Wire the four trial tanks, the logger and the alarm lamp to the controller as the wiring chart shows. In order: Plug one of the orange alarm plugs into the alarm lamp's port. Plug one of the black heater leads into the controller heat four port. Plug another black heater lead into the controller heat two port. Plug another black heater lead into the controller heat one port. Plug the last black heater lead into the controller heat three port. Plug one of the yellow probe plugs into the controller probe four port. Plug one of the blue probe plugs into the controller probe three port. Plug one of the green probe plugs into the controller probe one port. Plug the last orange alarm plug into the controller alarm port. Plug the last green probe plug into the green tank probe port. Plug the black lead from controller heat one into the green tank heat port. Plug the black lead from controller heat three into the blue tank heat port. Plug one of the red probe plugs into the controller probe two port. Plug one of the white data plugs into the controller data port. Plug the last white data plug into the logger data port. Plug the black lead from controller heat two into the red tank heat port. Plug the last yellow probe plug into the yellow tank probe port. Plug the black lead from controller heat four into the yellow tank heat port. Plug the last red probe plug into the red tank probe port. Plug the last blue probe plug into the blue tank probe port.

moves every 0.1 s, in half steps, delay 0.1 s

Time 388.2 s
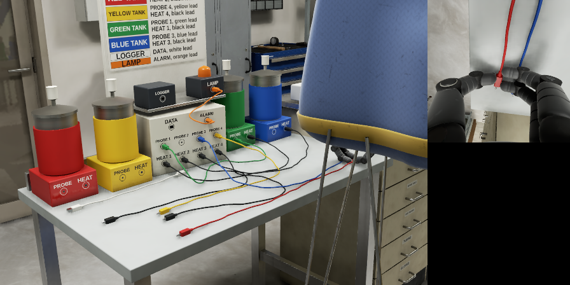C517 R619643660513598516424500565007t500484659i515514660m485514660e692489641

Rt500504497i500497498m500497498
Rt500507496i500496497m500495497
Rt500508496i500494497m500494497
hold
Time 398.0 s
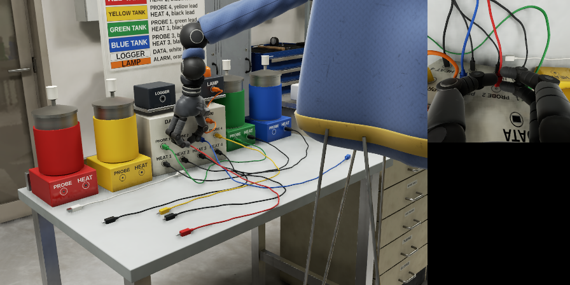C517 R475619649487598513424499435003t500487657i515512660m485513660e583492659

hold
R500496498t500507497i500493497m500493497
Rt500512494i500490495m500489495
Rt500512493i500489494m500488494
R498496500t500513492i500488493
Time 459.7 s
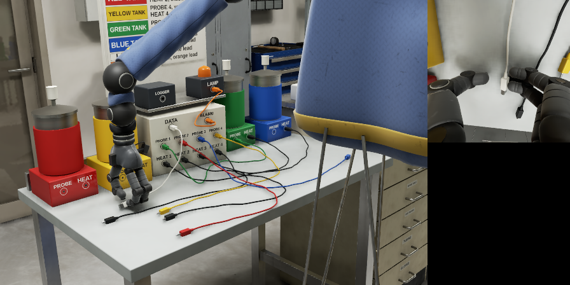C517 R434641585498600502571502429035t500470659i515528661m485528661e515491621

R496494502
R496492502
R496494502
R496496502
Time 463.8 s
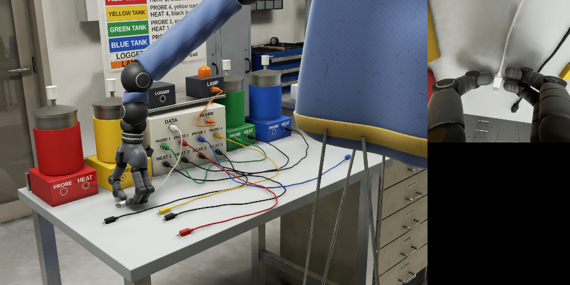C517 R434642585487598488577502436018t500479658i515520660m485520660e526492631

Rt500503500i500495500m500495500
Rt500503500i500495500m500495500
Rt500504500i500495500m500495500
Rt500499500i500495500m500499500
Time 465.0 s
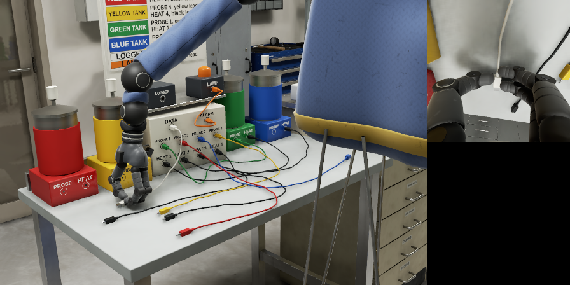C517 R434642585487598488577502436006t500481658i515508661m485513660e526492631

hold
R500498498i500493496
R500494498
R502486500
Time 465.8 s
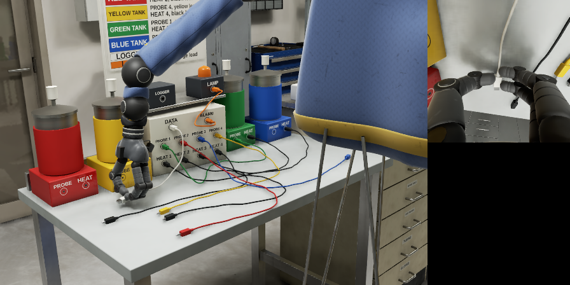C517 R435638586487598488576502435006t500483659i515509661m485514660e528489632

R526418505498514500500
R530406507498516500500
R530400509498516498500e543442531
R528406511498514498500
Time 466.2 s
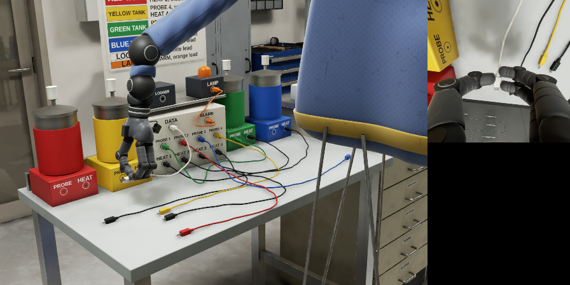C517 R440622587485598489569502428006t500483658i515509661m485514660e536479639

R526416513496516498500
R526428513496524498500e545464525
R528438513496530500500
R530442511496532500500
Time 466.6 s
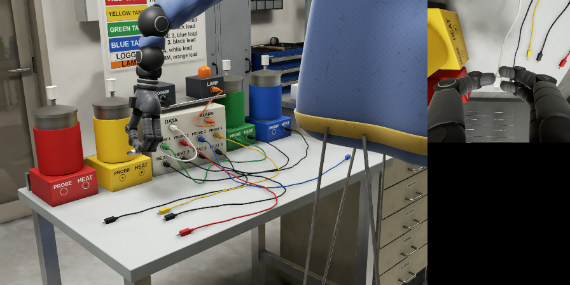C517 R446604591484598489559501419006t500483658i515509661m485514660e545468645

R532444513496532498500
R530444513494532498500
R530450515494532500500e548480519
R532454517496532500500
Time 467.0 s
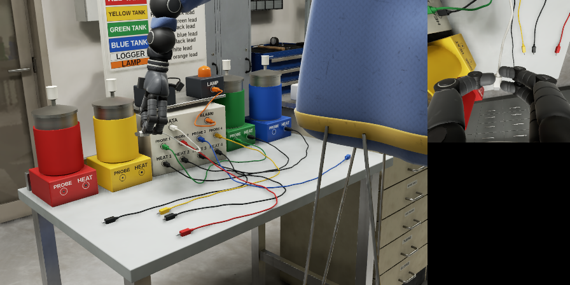C517 R452592594481598490537498407006t500483658i515509661m485514660e556464650

R530456517496532500500
R528462517496534500500
R530468519496534498500
R530474519496532498500
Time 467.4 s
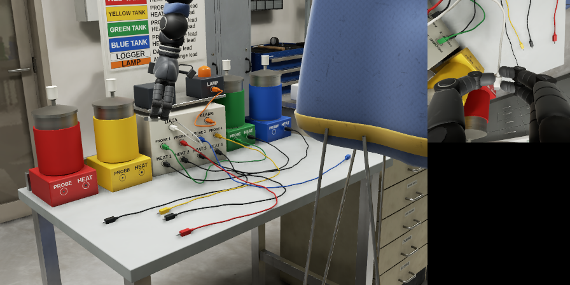C517 R459583599478597492513495401006t500483658i515509661m485514660e567460654

R528480519496532500500
R528486521496534500500
R524488524496532500500e536502511
R523490528496532500500
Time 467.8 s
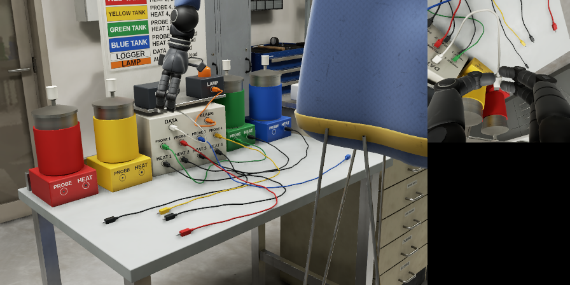C517 R465579604476597494488491401006t500483658i515509661m485514660e576460657

R519488530496532500500
R519490534496534500500
R517490536496534500500
R515492538496532500500e532504507
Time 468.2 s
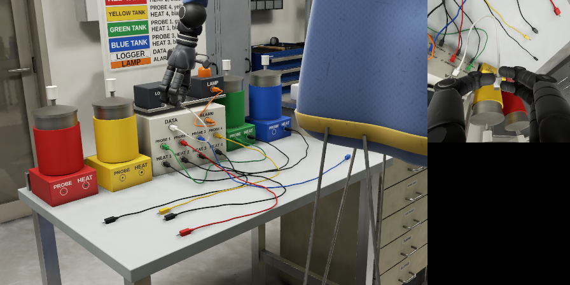C517 R470577611475597497464488407006t500483658i515509661m485514660e584460659

R513492540496532500500
R509492540496532500500
R507494540496532500500
R501500546498526500500
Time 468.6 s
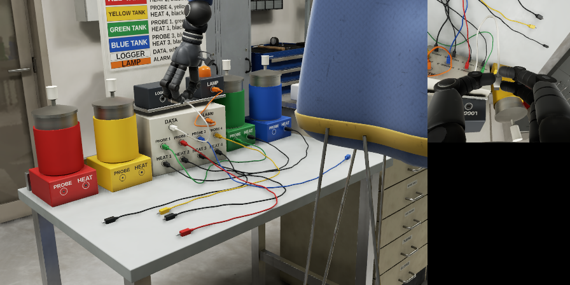C517 R473576620474597500443485419006t500483658i515509661m485514660e590461660

R495508554498520500500e512508504
R485514560500514500500
R479514562500512500500
R479514552500508502500
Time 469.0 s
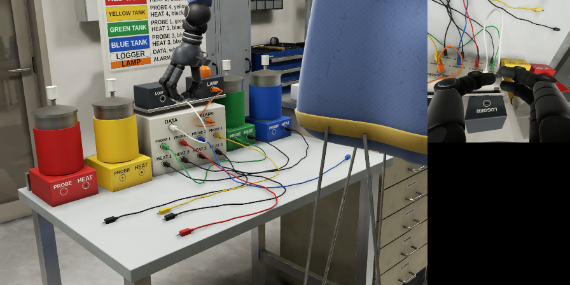C517 R471578633474597502431483430006t500483658i515509661m485514660e592462661

R481508538
R486506522
R488502514
R492500506
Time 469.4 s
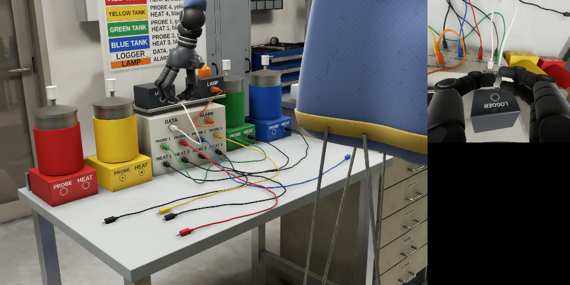C517 R467581642474596502428482433006t500483658i515509661m485514660e591465661

R494498504e492498498
hold
hold
hold
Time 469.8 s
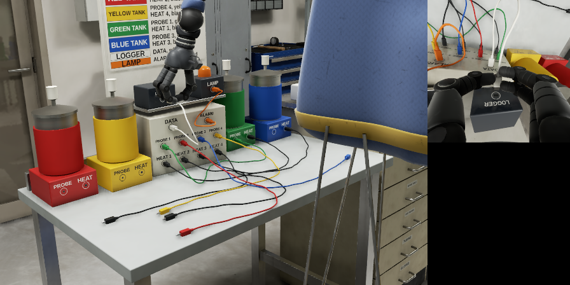C517 R466581644474596503428482433006t500483658i515509661m485514660e590464661

hold
R498496500502502498500
R496496502
R494496502504500496500
R496498502504500496500
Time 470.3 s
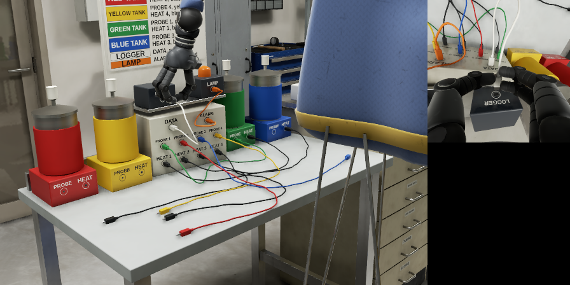C517 R465581645474597504428483433006t500483658i515509661m485514660e588464660

R494496504504502496500
R494496504504502496500
R494496502
R496496500502500498500
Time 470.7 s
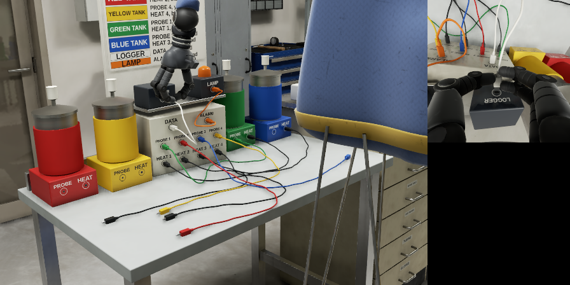C517 R464581646477597506427487433006t500483658i515509661m485514660e584463660

R498496500502500498500
hold
hold
hold
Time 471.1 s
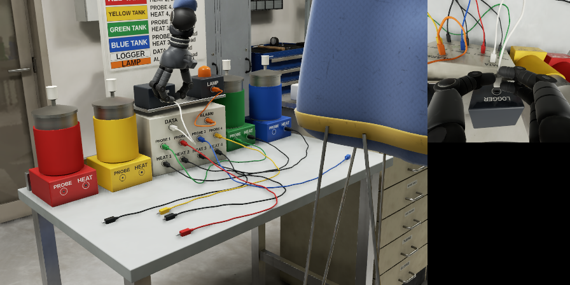C517 R463581647479597507427489433006t500483658i515509661m485514660e583463659

hold
R498498498
R496498500
R496498500502500500500
R498496500
R498496500
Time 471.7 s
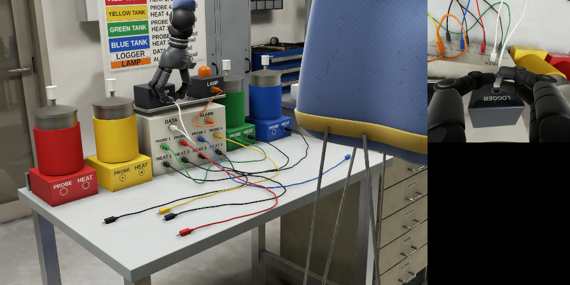C517 R463581647479597508427489433006t500483658i515509661m485514660e582463659

R498496500
R498498500
R498498500
R496498500
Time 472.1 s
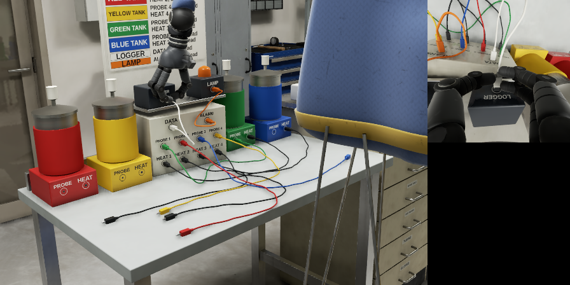C517 R462581648479597508427489433006t500483658i515509661m485514660e582463659

R496498502
hold
hold
R498498500
hold
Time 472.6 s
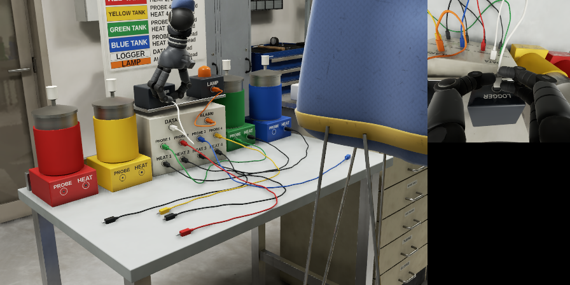C517 R462581649479597508427489433006t500483658i515509661m485514660e581463659

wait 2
Rt500512494i500489494m500489495
Rt500514492i500487492m500487494
Rt500515491m500487493
R498498500m500486493
Ri500486491
R496498502
hold
R494498504
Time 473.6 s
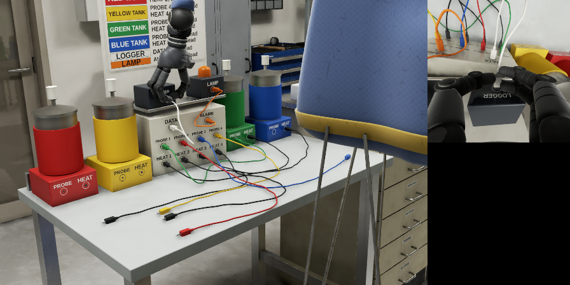C517 R462581649479597508427489433005t500483659i515509662m485514661e581463659

R492498504
R492496506
R492496506
R492498508
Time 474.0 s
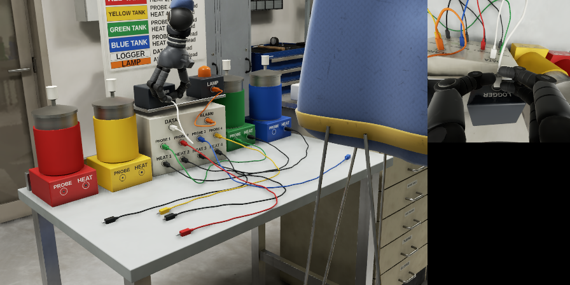C517 R461581649479597508427489433005t500483659i515509662m485513661e581463659

hold
R494498506
hold
R494498504
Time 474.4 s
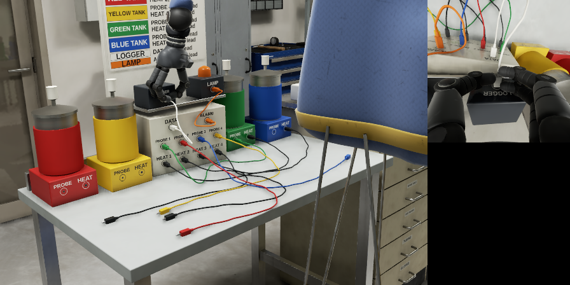C517 R461581650479597508427489433005t500483659i515509662m485514661e580463659

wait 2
R496498502t500512493i500489493m500489494
Rt500509496i500491495m500491496
R498498500t500507497i500493496m500493497
Rt500506497i500494496m500494497
Rt500505498i500495497
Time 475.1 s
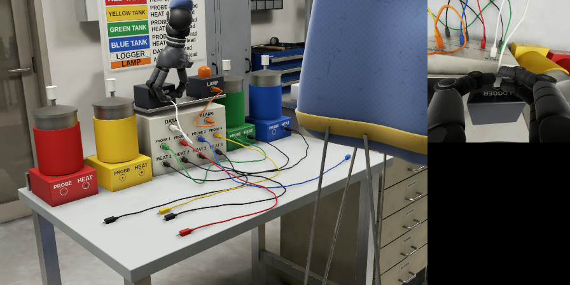C517 R461581650479597508427489433005t500483659i515509662m485513661e580463659

Rm500495498
Rt500504498i500496497
R498498498m500496498
R500498498t500503499
R500498496i500496498
R502498496m500496499
R502498494
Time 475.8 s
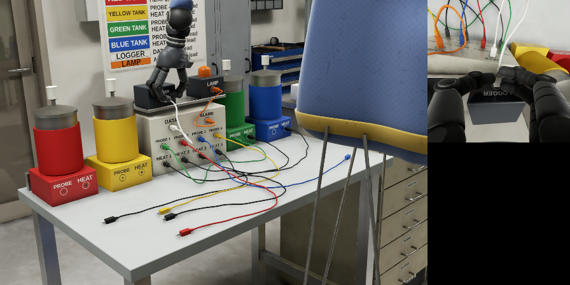C517 R461581650479597508427489433006t500482659i515509661m485513661e581463659

Ri500497498
hold
hold
R502500494
R504500494
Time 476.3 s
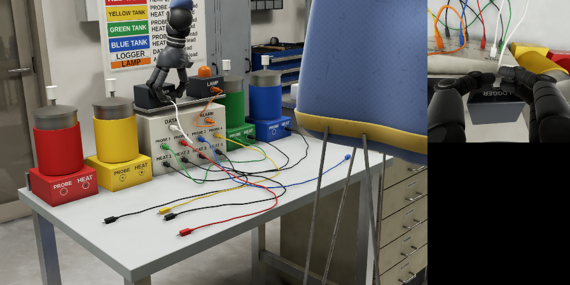C517 R461581650479597508427489433006t500482659i515509662m485513661e581463659

R504500492
R506498492
hold
hold
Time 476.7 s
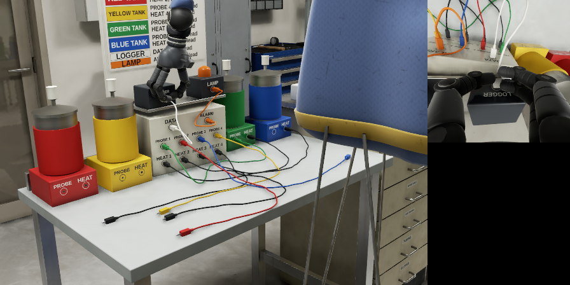C517 R461581649479597508427489433005t500483659i515508661m485513661e581463659

R500500496
hold
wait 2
Rt500504498i500497498
Rt500508496i500493496m500492496
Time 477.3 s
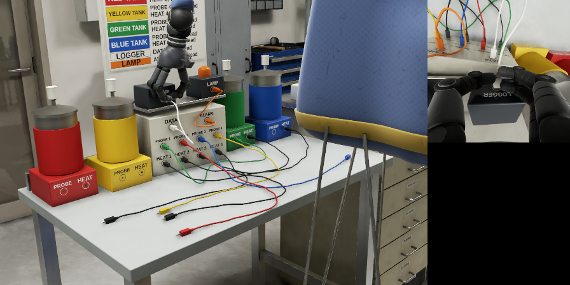C517 R461581649479597508427489433005t500483659i515507661m485513661e581463659

Rt500513493i500490494m500488494
Rt500516491i500488493m500486492
R500498498
R498498498
